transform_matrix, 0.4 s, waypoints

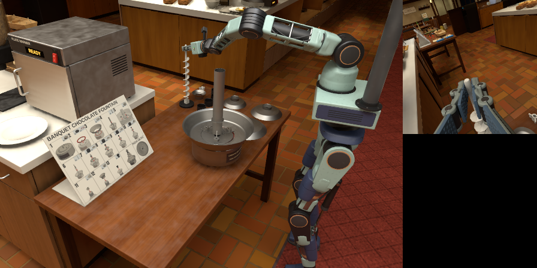R 789 -304 348, 78 -55 -31, -58 -82 0, 9. Base. Camera 151 1313 923, 27 -80 -54, -95 -33 1
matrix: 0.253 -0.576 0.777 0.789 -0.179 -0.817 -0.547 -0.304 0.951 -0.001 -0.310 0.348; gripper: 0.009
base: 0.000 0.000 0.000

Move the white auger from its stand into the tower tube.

matrix: 0.252 -0.574 0.779 0.789 -0.180 -0.819 -0.546 -0.304 0.951 -0.002 -0.310 0.350; gripper: 0.000
